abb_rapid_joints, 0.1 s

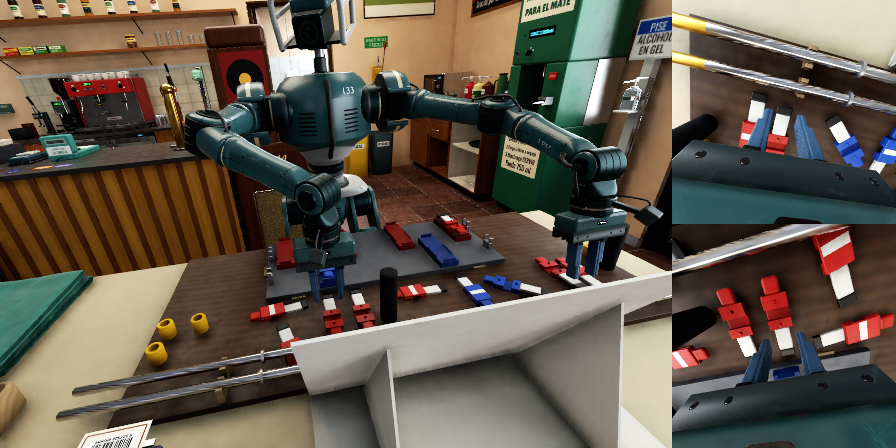R joints 90 15 -110 65 -81 72 48, 561 -93 54, 1 0 -100, 0 -100 0, 36. L joints 82 40 -95 43 -87 70 4, 625 413 55, 15 0 -99, 1 -100 0, 32. Torso joints 380. Base. Camera 1054 -136 438, -90 13 -43, 17 98 -7
T_ROB_R: MoveAbsJ [90.3,15.3,-110.0,65.0,-81.4,72.1,48.4], vmax, fine, tool0;
T_ROB_R: g_MoveTo 35.7;
T_ROB_L: MoveAbsJ [82.2,39.6,-95.4,43.3,-87.3,70.0,4.3], vmax, fine, tool0;
T_ROB_L: g_MoveTo 31.7;
Set_torso [380.1];
Set_base [0.0,0.0,0.0];

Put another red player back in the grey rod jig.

T_ROB_R: MoveAbsJ [88.9,14.9,-110.1,63.9,-81.6,71.2,48.3], vmax, fine, tool0;
T_ROB_L: MoveAbsJ [80.7,38.8,-95.3,42.0,-87.3,68.6,4.2], vmax, fine, tool0;
Set_base [-0.1,0.1,0.0];
